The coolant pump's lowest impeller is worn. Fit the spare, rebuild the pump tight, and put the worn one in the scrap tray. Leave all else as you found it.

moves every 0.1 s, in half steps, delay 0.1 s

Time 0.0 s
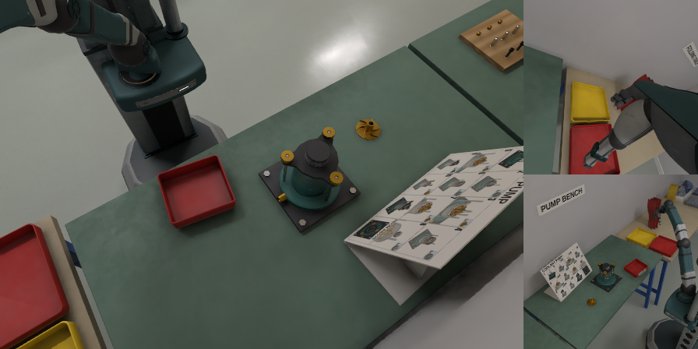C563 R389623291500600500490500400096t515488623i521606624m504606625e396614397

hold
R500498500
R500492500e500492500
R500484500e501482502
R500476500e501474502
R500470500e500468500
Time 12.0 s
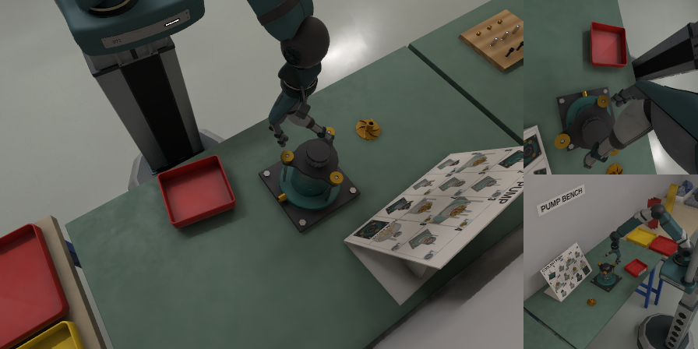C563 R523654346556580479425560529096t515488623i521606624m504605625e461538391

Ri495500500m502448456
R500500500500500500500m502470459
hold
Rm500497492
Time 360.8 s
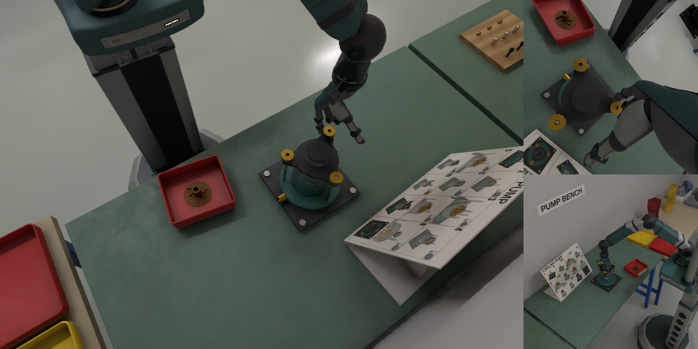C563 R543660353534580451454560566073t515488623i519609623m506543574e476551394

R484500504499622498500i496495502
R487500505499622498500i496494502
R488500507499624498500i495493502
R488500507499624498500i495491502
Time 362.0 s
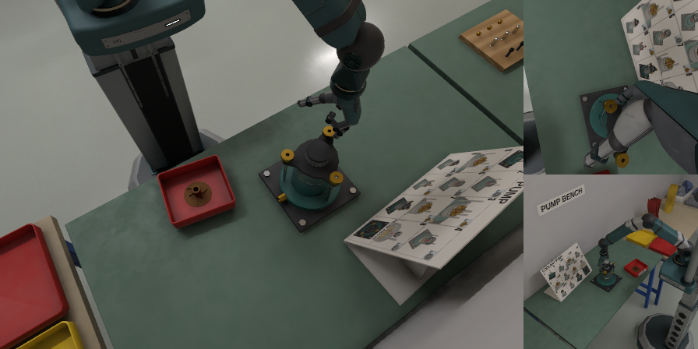C563 R534660365447580528571560463072t515488623i511607622m506543574e475551392

R509498518501622502500i503483505
R511498517501620502500
R508500514501586502500i503483504
R503500514501538502500
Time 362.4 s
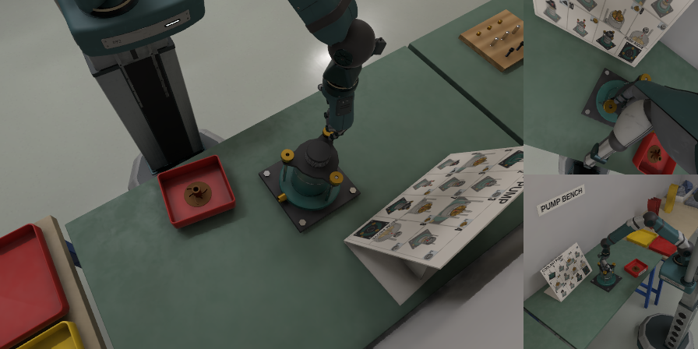C563 R539660368489580559516560422072t515488623i514607623m506543574e473548393

hold
hold
R500500511501508502500i502482505
R509500512501550502500
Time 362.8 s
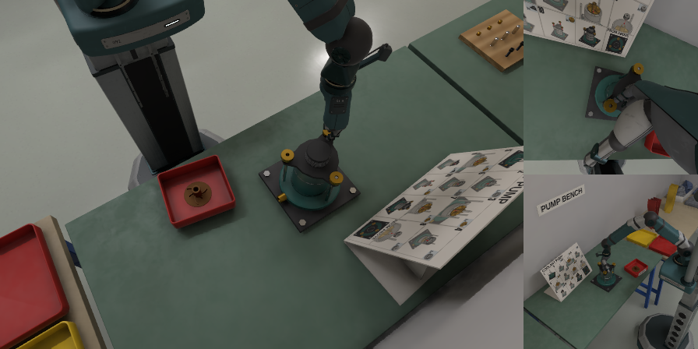C563 R540660369498580560503560420073t515488623i515608622m506543574e473548393

R518502513500594500500
R520502507500616500500
R520502503501620502500
R523502500501620502500
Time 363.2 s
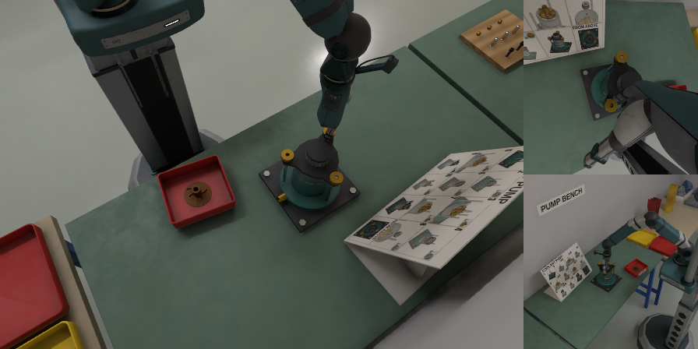C563 R544660368532580551460560431073t515488623i517610622m506543574e473547395

R528502494500622500500i498480505
R525500488500620500500
R523500487499604498500
R518496514499522498500
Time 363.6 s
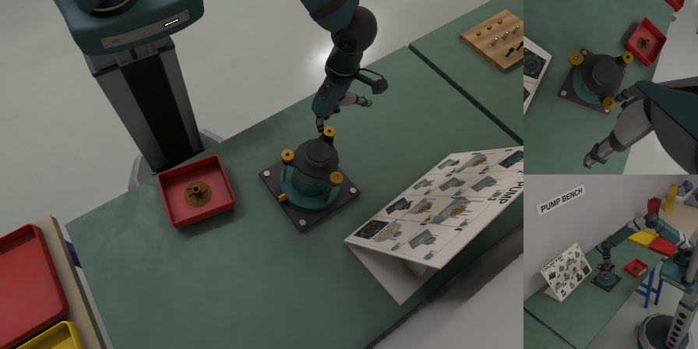C563 R548660365559580509420559489073t515488623i514608622m506543574e475548396

R509492546499434498500
R483490541499390498500i504490502
R457488521499382498500i501509499
R451486499499380498500i500514497
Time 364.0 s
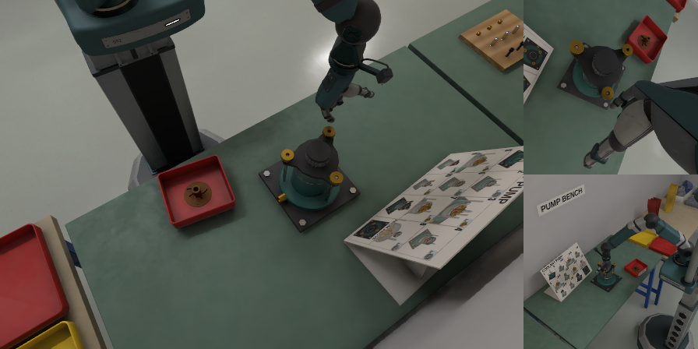C563 R549659372555580524426560469064t515488623i515590627m506543574e474546399

R456490487500380500500i499513497
R467498480500380500500
R475502473500380500500
R483500468500382500500i500502499
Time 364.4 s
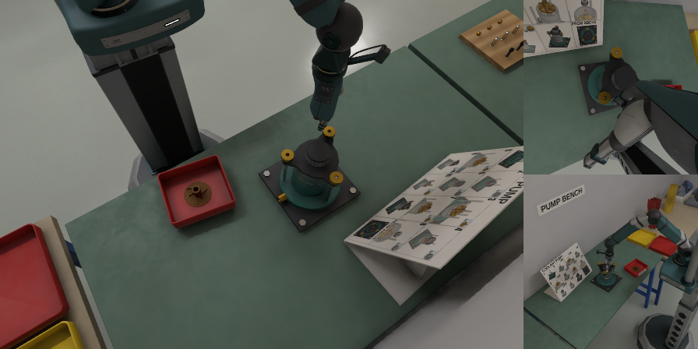C563 R538657371517580558478560423070t515488623i515603624m506543574e469543395

R492498467500382500500
R502500471500382500500
R511500479500380500500
R516500485500380500500
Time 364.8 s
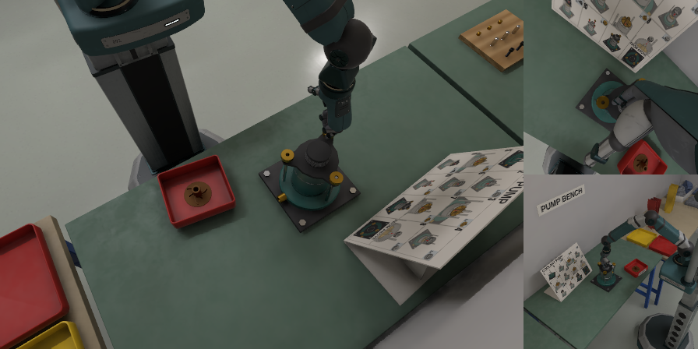C563 R534657364466580550545560434069t515488623i515602625m506543574e472548391

R515502490500382500500
R514500497500382500500
R511500500500382500500
R506500504500380500500
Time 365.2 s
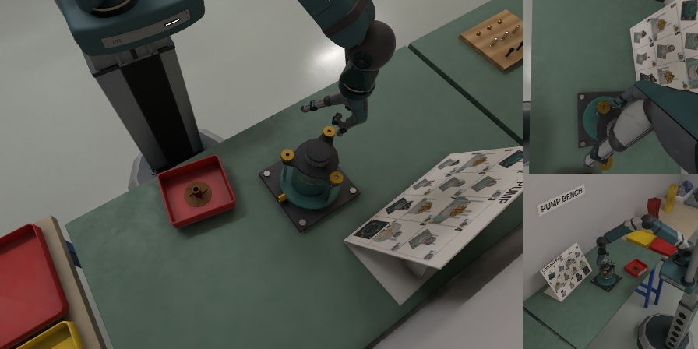C563 R536657360440580505580560494069t515488623i515601625m506543574e476553391

R500500506500380500500
R498500505500382500500
R496500501500382500500
R493502494500382500500
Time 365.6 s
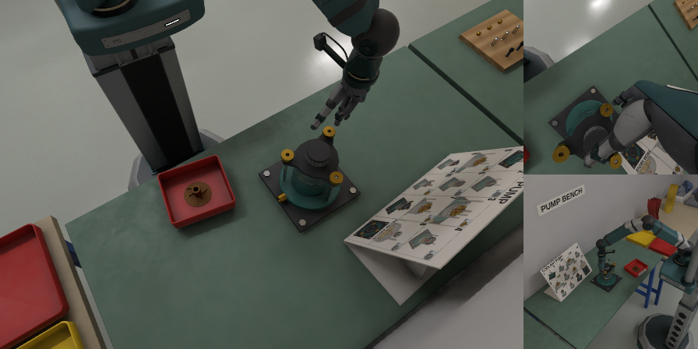C563 R538657359459580456555560558069t515488623i515601625m506543574e477552394

R494502489500382500500
R496506484500380500500
R502508482500382500500
R513512482501382502500
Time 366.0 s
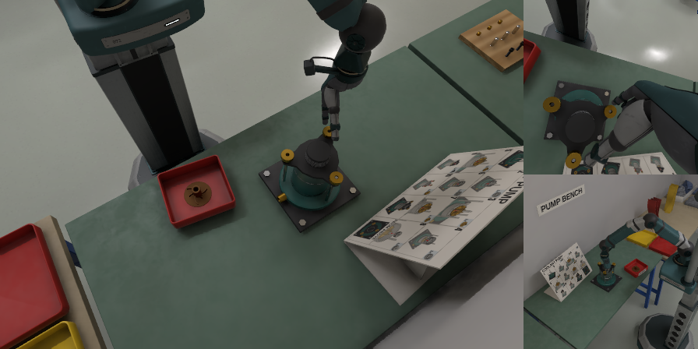C563 R539658357509580440490560579069t515488623i515601625m506543574e475548396

R523510483500390500500
R527508492500430500500
R525502499500482500500i500504499
R509502501500546500500i499503499
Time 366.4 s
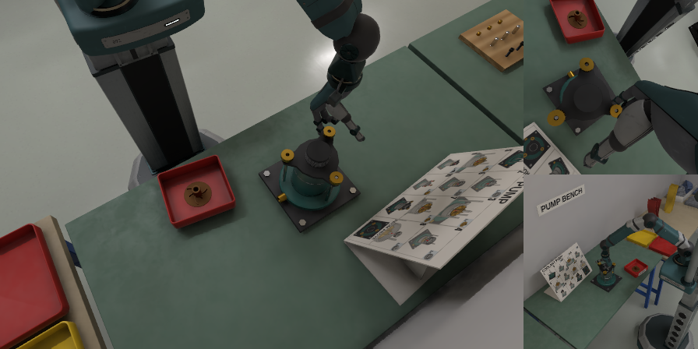C563 R544660354546580461439560552070t515488623i516603625m506543574e475550394

R495502498499596498500i497501499
R485502499499616498500i497499500
R483500500499622498500i496497501
R484500504499622498500i496497501
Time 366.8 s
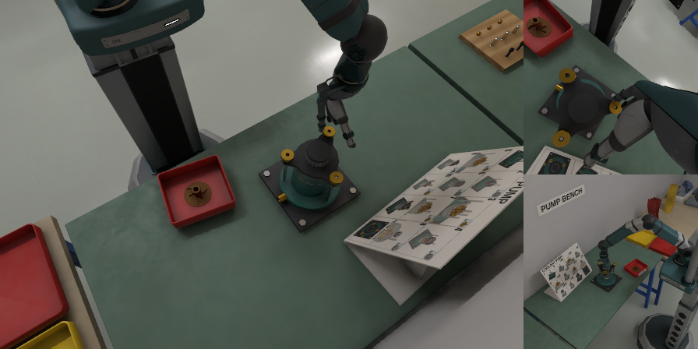C563 R541660353519580443474560576073t515488623i519609623m506543574e476552394

R485502506499624498500i495496501
R486502508499624498500i495494502
R486502509499624498500i494493502
R490502512499624498500i494492502
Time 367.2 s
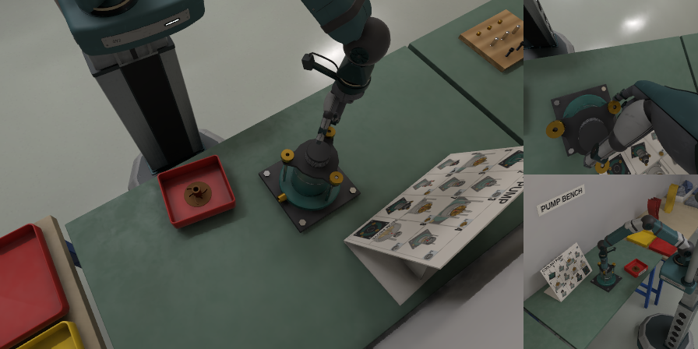C563 R535660356467580449542560568073t515488623i518610622m506543574e477553393

R492500512499614498500i494491502
R493500505499574498500i494490503
Ri496489503
R493500498500508500500i498487504
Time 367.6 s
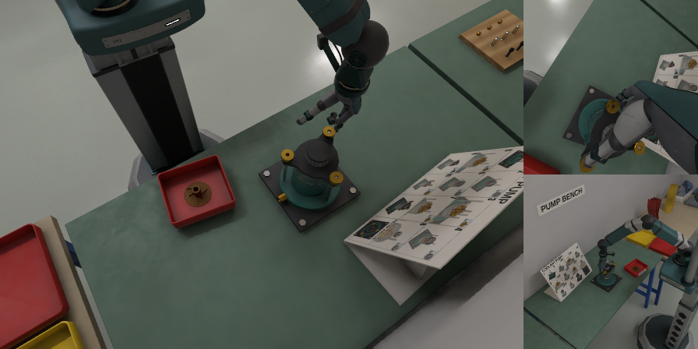C563 R533661360442580484577560522074t515488623i514611621m506543574e476552392

Ri500486505
R494500500500508500500i501485505
R494500507500546500500
R493500515501592502500i502484505
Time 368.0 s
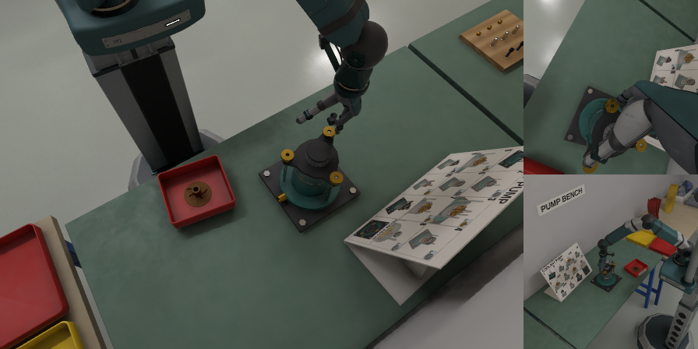C563 R533661360442580486578560518073t515488623i512610622m506543574e476552392

R496500517501616502500i502484505
R498500518501622502500i502484505
R503500520501622502500i501483505
R506500521501622502500i501483505
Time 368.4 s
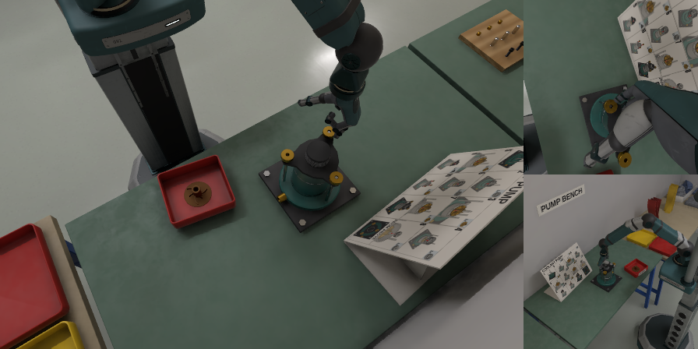C563 R534661365448580530569560460073t515488623i515608623m506543574e474551392

R510500520501622502500
R511500517501622502500i500483505
R514500514501622502500i499482505
R518500513501622502500
